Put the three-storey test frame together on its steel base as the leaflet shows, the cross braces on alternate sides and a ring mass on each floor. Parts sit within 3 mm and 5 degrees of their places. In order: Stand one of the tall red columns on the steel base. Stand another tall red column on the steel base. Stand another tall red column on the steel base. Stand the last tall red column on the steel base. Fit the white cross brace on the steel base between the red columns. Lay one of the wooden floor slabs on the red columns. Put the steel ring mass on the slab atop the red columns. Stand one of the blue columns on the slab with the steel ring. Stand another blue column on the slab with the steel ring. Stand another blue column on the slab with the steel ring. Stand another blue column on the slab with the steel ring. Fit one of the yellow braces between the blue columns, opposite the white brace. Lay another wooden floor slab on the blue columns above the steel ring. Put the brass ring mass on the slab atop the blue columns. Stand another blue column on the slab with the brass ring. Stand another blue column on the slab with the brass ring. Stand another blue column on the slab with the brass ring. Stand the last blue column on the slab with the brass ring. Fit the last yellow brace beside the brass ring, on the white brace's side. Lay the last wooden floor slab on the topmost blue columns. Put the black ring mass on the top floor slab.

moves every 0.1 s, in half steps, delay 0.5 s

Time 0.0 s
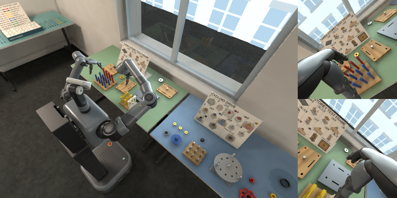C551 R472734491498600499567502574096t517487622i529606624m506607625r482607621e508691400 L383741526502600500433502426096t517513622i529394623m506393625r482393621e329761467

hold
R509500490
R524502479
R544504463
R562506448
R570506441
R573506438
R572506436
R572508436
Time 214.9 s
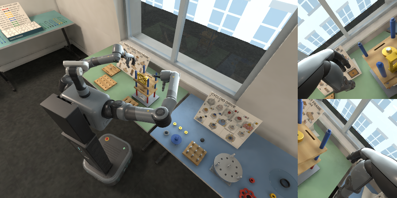C551 R544728472499600499545502589096t517487622i529606623m506607625r482607621e525677361 L465720521504600497435501424036t517480624i526427625m506427625r487460567e367713508

L434546571
L437546572
L437546572
L437548572502500499500
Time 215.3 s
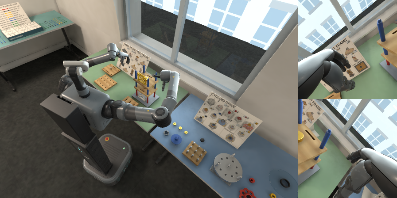C551 R544728472499600499545502589096t517487622i529606623m506607625r482607621e525677361 L450729538504600498435501424036t517480624i526427625m506427625r487460567e352718506

L438550571
L440550570503500501500
L442552568
L439554567
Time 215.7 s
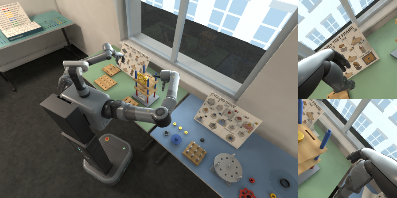C551 R544728472499600499545502589096t517487622i529606623m506607625r482607621e525677361 L436739554503600498434501425036t517480624i526427625m506427625r487460567e341720503

L441558566
L443560565503502501500
L445566565
L446570562
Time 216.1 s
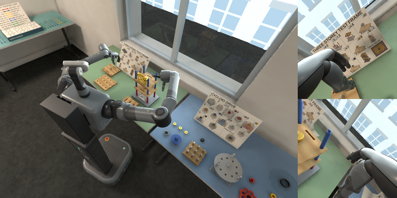C551 R544728472499600499545502589096t517487622i529606623m506607625r482607621e525677361 L422750569503600499434501425036t517480624i526427625m506427625r487460567e336722500

L453574553
L462574543
L477564525
L491550510
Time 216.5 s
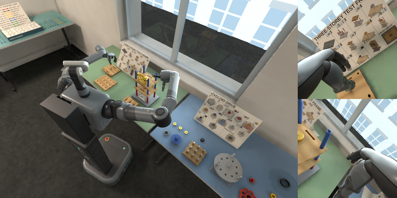C551 R544728472499600499545502589096t517487622i529606623m506607625r482607621e525677361 L409763584502600500434501425036t517480624i526427625m506427625r487460567e336724500

L497528503
hold
L500500500
hold
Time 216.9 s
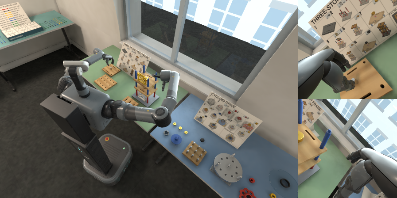C551 R544728472499600499545502589096t517487622i529606623m506607625r482607621e525677361 L399779596502600500433501426036t517480624i526427625m506427625r487460567e342727501

L500504500t500496500i500503500m500503500
L503522501t500494500i499506500m500506500
L505540502t500494500
L505540502t500494500i499506500m500506500
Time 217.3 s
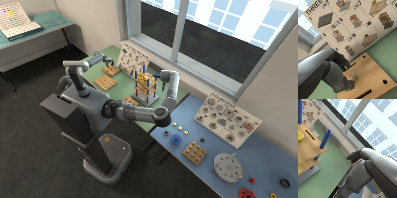C551 R544728472499600499545502589096t517487622i529606623m506607625r482607621e525677361 L397786598502600500433501425036t517480624i526427625m506427625r487460567e345729501

L501532502t500495500i499506500m500506500
Lt500495500i499506500m500506500
L498504501t500495500i499506500m500506500
L500500500t500495500i499506500m500506500
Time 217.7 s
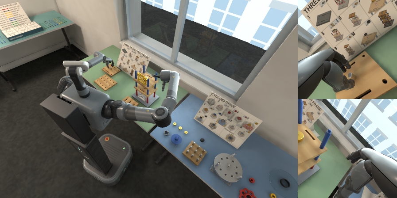C551 R544728471499600499545502589096t517487622i529606623m506607625r482607621e525677361 L397789598502600500433501425029t517476624i526431625m506431625r487460567e346730501

Lt500495500i499506500m500506500
Lt500499500i499507500m500506500
Lt501493498i500504499m500503499
Lt502480493i499509496m500508495r500500498
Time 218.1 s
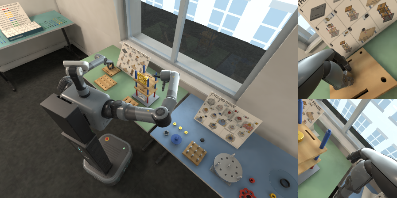C551 R544728472499600499545502589096t517487622i529606623m506607625r482607621e525677361 L398795598502600500433501425016t517470624i525438625m506438625r487460567e349732501

Lt504468486i499514493m500513492r500500497
Lt505465483i499516492m500515491
Li499517493r500500497
Lt505467485m500516492r500500497
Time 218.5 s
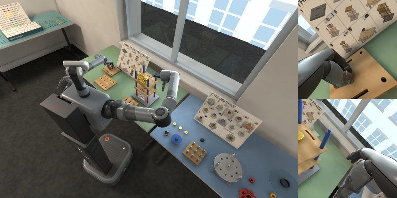C551 R544728472499600499545502589096t517487622i529606623m506607625r482607621e525677361 L398795598502600500433502425009t516469625i524443626m506443626r487460567e349732501

hold
L500498500m500516491r500500497
L500496500
hold
Li499518492r500499497
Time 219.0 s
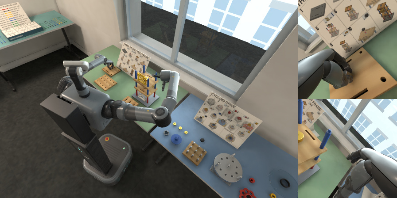C551 R544728472499600499545502589096t517487622i529606623m506607625r482607621e525677361 L398795598502600500433502425005t517465623i524443625m506443625r487460564e349732501

hold
hold
L499488498
L497474499t504468485r500499499e484486504
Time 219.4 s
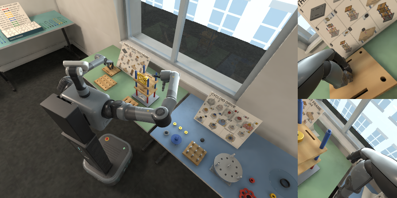C551 R544728472499600499545502589096t517487622i529606623m506607625r482607621e525677361 L398795598502600500433502425005t517465623i524443625m506443625r487460560e349732501

L499454498
L505434496
L513418489
L520406480
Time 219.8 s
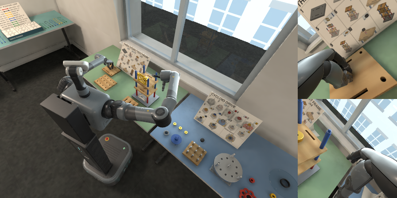C551 R544728472499600499545502589096t517487622i529606623m506607625r482607621e525677361 L398795598502600500433502425005t517465623i524443625m506443625r487459557e349732501

L530404472
L538406465
L545412458
L548416455
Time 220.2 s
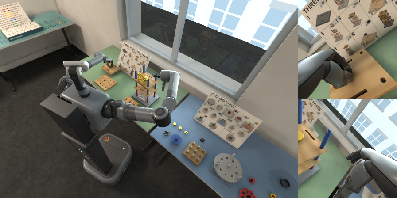C551 R544728472499600498545502589096t517487622i529606623m506607625r482607621e525677361 L398786598502600500433502425005t516465623i524443625m506443625r487458557e345729501

L547426453
L540440458498498501500
L525466474
L510488492
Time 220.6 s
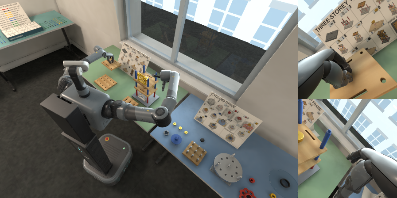C551 R544728472499600498545502589096t517487622i529606623m506607625r482607621e525677361 L404766592502600501433502425005t516465623i524443625m506443625r486458557e339724501

hold
hold
hold
hold
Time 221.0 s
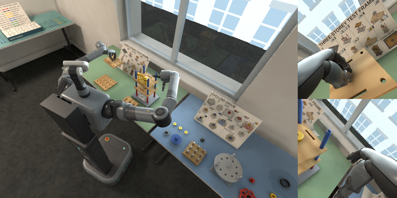C551 R544728472499600498545502589096t517487622i529606623m506607625r482607621e525677361 L414751583502600500434501425005t516465623i524443625m506443625r486458557e338720502

L504478494
L512460487e499482504
L528442471502500499500e500476506
L543434453
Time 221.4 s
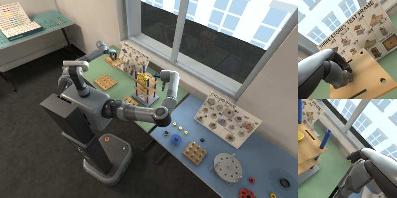C551 R544728472499600498545502589096t517487622i529606623m506607625r482607621e525677361 L415750582502600500434501425005t516465623i524443625m506443625r486458557e338720502

L556430442
L564434435
L569442431502498499500
L570446430
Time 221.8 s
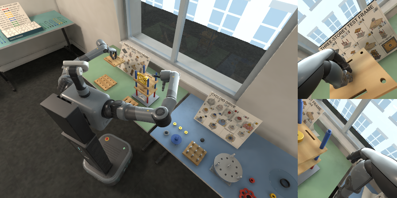C551 R544728472499600498545502589096t517487622i529606623m506607625r482607621e525677361 L417744580502600500434501425005t516465623i524443625m506443625r486458557e338718503

L570446430
L572448429t506469486m500517491r500499500
L572450429
L570450428501498497500
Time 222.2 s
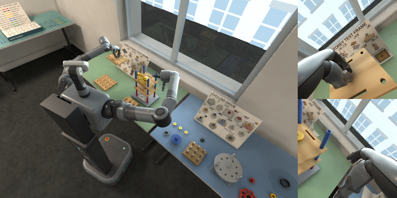C551 R544728472499600498545502589096t517487622i529606623m506607625r482607621e525677361 L430730567502600501434502424005t516465623i524443625m506443625r486458557e341714505

L571452426
L574454427e563472505
L574456427e571466502
L574458427e573470497
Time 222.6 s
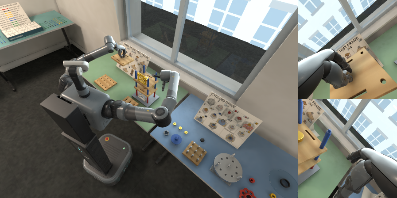C551 R544728472499600498545502589096t517487622i529606623m506607625r482607621e525677361 L446719551502600502435503424005t516465623i524443625m506443625r486457556e351711507

L573462425502498499500e574468493
L572462423e574464488
L573464425
L575468426501500497500
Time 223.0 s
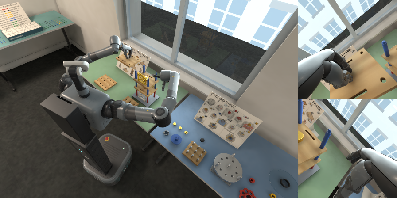C551 R544728472499600498545502589096t517487622i529606623m506607625r482607621e525677361 L462710535503600502436504423005t516465623i524443625m506443625r486457556e364707509

L577474425
L575484426502498499500
L565506434
L551528446
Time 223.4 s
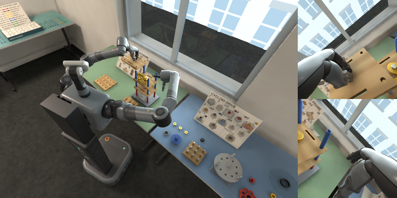C551 R544728472499600498545502589096t517487622i529606623m506607625r482607621e525677361 L478701519503600503437504423005t516465623i524443625m506443625r486457556e381699508

L528536471501500497500
L507534491
L498520501
L498506501
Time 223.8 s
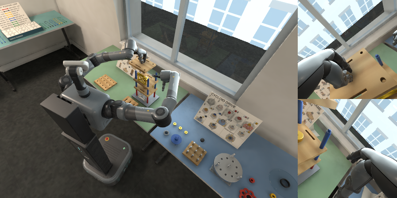C551 R544728472499600498545502589096t517487622i529606623m506607625r482607621e525677361 L495698503503600504437505422005t517465623i524443625m506443625r486457556e398693501

hold
hold
hold
hold
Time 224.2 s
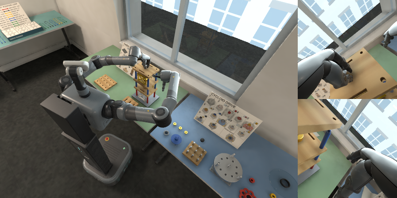C551 R544728472499600499545502589096t517487622i529606623m506607625r482607621e525677361 L500705497504600504438506422005t517465623i524443625m506443625r486457556e403695498

L496498499
hold
hold
hold
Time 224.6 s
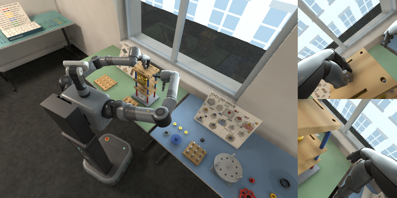C551 R544728472499600499545502589096t517487622i529606623m506607625r482607621e525677361 L500706497504600504438506422005t517465623i524443625m506443625r486457556e403696498

L503498501501502502500
L506502500
L504510499e500500500
L501516497e493500505
L499516498e495506504
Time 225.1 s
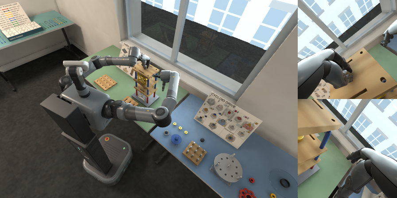C551 R544728472499600499545502589096t517487622i529606623m506607625r482607621e525677361 L500706497504600504438506422005t517465623i524443625m506443625r486457556e403696498

L498514501
L498512501
L499510498
L499504498
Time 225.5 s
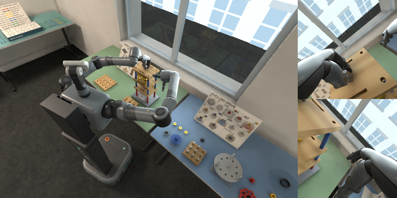C551 R544728472499600499545502589096t517487622i529606623m506607625r482607621e525677361 L501707498503600505437506423005t517465623i524443625m506443625r486457556e403696498

hold
hold
Lt504476490i499514494m500513493
L502502499t501492498i500505499m500505498
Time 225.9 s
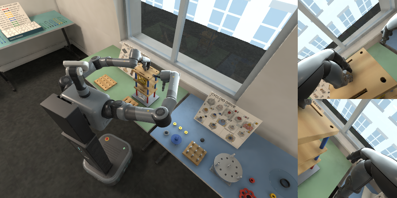C551 R544728472499600499545502589096t517487622i529606623m506607625r482607621e525677361 L501711498504600505437506423005t517465623i524443625m506443625r486457556e402698498

Lt500501500i500499500m500499500
L499500498t500501500i500499500
Lt500501500i500498500m500498500
Lt500502500i500498500m500498500
Lt500505499i501494499m500495499r500501502
L500496500t501511500i501488499m500489499r500501505
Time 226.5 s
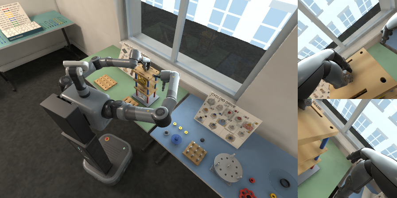C551 R544728472499600499545502589096t517487622i529606623m506607625r482607621e525677361 L501711498504600505437506423006t516466624i524443625m506443625r486457556e402698498

L500474500t501514500i501485500m500483499r500501505
L497450499500502500500t500517500i502483500m500483500r500501505
L483438489500510500500t500517500i502483500m500483500r500501505
L465442474500518500500t500514500i501487500m500488500r500501504
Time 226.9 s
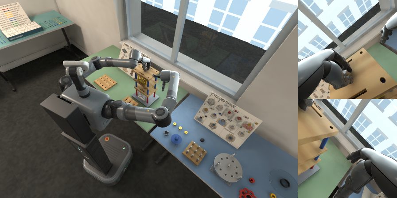C551 R544728472499600499545502589096t517487622i529606623m506607625r482607621e525677361 L501711497503600505437506423012t516468624i525440625m506439625r486457557e402698498

L445474460500526500500r500501503
L436510451498534501500r500501502
L438534446499538503500t500501500i500499500e446540526
L445544441499538503500
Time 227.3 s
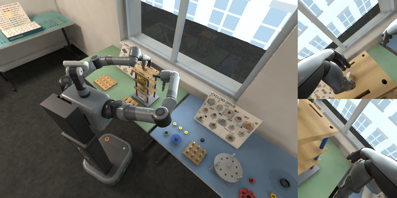C551 R544728472499600499545502589096t517487622i529606623m506607625r482607621e525677361 L501704497504600504436506424045t517483623i526423625m506422624r487458562e403695498

L456552437497536503500
L466556434497536503500
L475560430499538503500
L483564430499538503500
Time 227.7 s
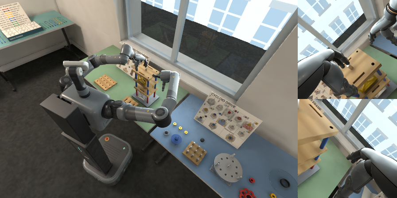C551 R544728471499600499545502589096t517487622i529606623m506607625r482607621e525677360 L489701488505600504420506440066t517495624i527413625m506412624r487460566e396697502

L495566427497536503500
L508570427497536503500
L517572428498536501500
L519576429498534501500
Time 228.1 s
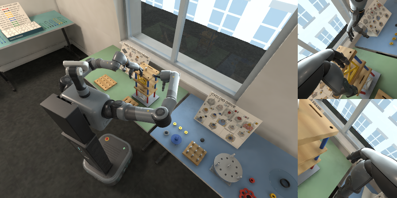C551 R544728472499600499545502589096t517487622i529606623m506607625r482607621e525677361 L479712474504600502407505464066t517495624i527412625m506412624r487460567e387707505

L519582436498530501500
L519586442498526501500
L517592453500520500500
L516596467500514500500
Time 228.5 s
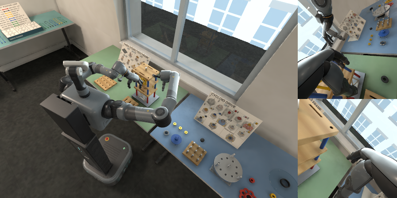C551 R544728472499600499545502589096t517487622i529606623m506607625r482607621e525677361 L479727459503600500400503491066t517495624i527412625m506412624r487460567e386716504

L510602480500508500500
L502606493
L499606498
L501604497
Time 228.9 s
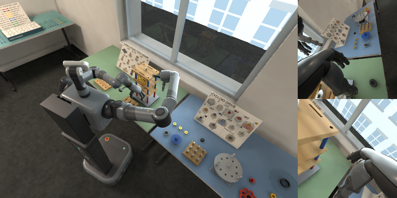C551 R544728472499600499545502589096t517487622i529606623m506607625r482607621e525677361 L483745445502600499401502513066t517495624i527412625m506412624r487460567e390724500

L503604497
L502600499
L501580502
L498558501
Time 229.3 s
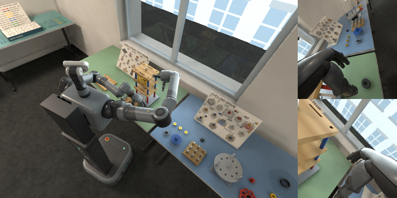C551 R544728472499600499545502589096t517487622i529606623m506607625r482607621e525677361 L485768442501600499402501518066t517494624i527412625m506412624r487460567e389733496

L498530501
L498510501
hold
hold
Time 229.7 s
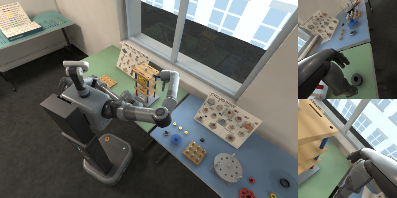C551 R544728472499600499545502589096t517487622i529606623m506607625r482607621e525677361 L486790441501600499402501518066t517494624i527412625m506412624r487460567e385743491

hold
hold
hold
L502500499
hold
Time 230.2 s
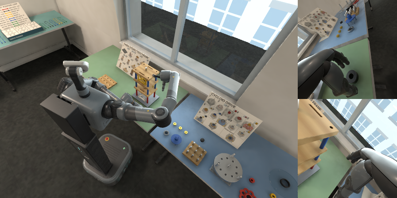C551 R544728472499600499545502589096t517487622i529606623m506607625r482607621e525677361 L485796441501600499402501518066t517495624i527412625m506412624r487460567e383746489

hold
L500498500
hold
L498506501t500495500i500505500m500505500
L496518501498502501500e496500501
L496522501t500495500m500505500e496500501
L498516501t500495500i500505500m500505500
L498510501t500496500i500505500m500505500
